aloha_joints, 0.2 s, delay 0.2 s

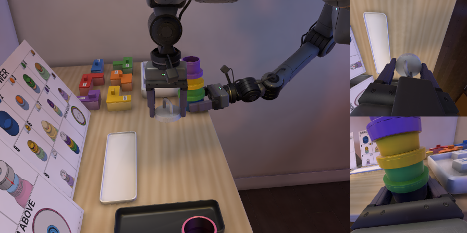R joints 7 30 -63 98 31 -2 -155, 479 -18 20, 86 51 -9, 51 -86 0, 81. L joints 107 50 -117 114 -74 4 81, 442 271 144, 1 0 -100, -95 -33 -1, 66. Torso joints 528. Base. Camera 156 955 557, 31 -81 -50, -94 -35 -3
[1.872, 0.875, -2.036, 1.984, -1.283, 0.077, 1.409, 0.70, 0.125, 0.515, -1.104, 1.705, 0.533, -0.035, -2.708, 0.87, 0.528, 0.000, 0.000, 0.000]

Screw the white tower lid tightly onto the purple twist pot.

[1.969, 0.674, -2.047, 1.970, -1.254, 0.200, 1.869, 0.66, 0.125, 0.513, -1.105, 1.697, 0.533, -0.030, -2.707, 0.77, 0.530, 0.000, 0.000, 0.000]
